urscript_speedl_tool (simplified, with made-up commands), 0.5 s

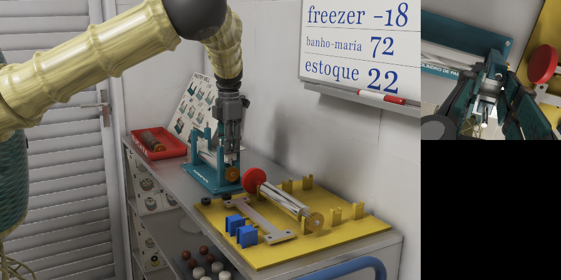R 49 405 1214, 0 100 -1, 42 -1 -91, 28. Base. Camera 546, -1 30 95, 100 2 0

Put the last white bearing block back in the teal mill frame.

speedl(in_tool([-0.001, -0.001, 0.072, 0.00, 0.00, 0.00]), a=5)
rq_move(214)
set_base([0.000, 0.000, 0.000])
